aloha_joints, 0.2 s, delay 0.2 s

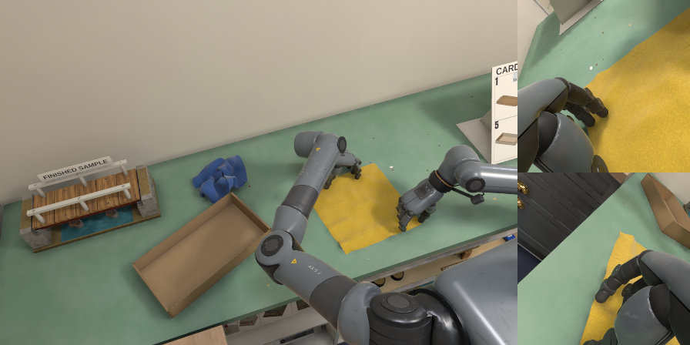R joints 17 65 -37 136 77 -61 -28, 388 -108 16, 0 0 -100, 8 100 0, 27, tips 17 17 123, 26 77 125, 6 44 75, -13 40 67. L joints 57 32 -54 79 88 -64 -42, 606 -8 16, 0 0 -100, -4 100 0, 84, tips 17 4 124, 28 -97 125, 6 -97 124, -17 -97 121. Torso joints 654. Camera -50 464 1027, 60 -19 -77, -38 -92 -7
[1.004, 0.557, -0.941, 1.381, 1.537, -1.122, -0.737, 0.88, 0.017, 0.004, 0.124, 0.028, -0.097, 0.125, 0.006, -0.097, 0.124, -0.017, -0.097, 0.121, 0.297, 1.142, -0.642, 2.381, 1.350, -1.056, -0.483, 0.28, 0.017, 0.017, 0.123, 0.026, 0.077, 0.125, 0.006, 0.044, 0.075, -0.013, 0.040, 0.067, 0.654]

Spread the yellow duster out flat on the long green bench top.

[1.002, 0.590, -0.935, 1.438, 1.518, -1.125, -0.672, 0.77, 0.017, -0.003, 0.123, 0.027, -0.088, 0.125, 0.006, -0.088, 0.124, -0.017, -0.090, 0.121, 0.304, 1.158, -0.620, 2.406, 1.345, -1.067, -0.427, 0.29, 0.017, 0.017, 0.124, 0.026, 0.078, 0.126, 0.006, 0.044, 0.075, -0.013, 0.040, 0.067, 0.654]
